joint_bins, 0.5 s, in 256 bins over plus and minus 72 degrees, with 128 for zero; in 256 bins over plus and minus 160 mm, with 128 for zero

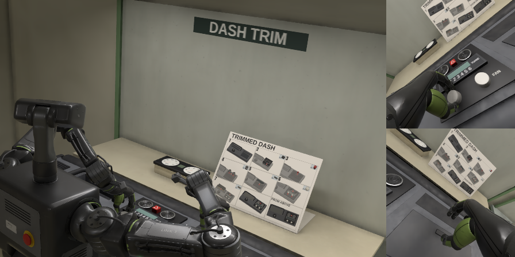R joints 118 74 -107 126 -108 71 -125, 439 -290 109, 0 0 -100, 100 0 0, 46, tips 15 16 124, 24 77 126, 7 77 125, -10 40 65, -21 39 59. L joints 114 24 -114 134 59 -77 116, 381 46 37, 2 -3 -100, -100 1 -2, 26, tips 15 -25 124, 24 -67 125, 6 -67 125, -10 -43 56, -22 -42 51. Torso joints 368. Base. Camera -654 -979 887, 77 55 -33, 60 -79 8

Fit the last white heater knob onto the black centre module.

128 128 128 128 128 128 128 123 128 128 128 128 128 128 128 128 128 128 128 128 128 128 128 126 128 127 128 125 128 129 31 127 128 128 128 129 128 128 128 129 128 128 128 128 128 128 128 128 128 128
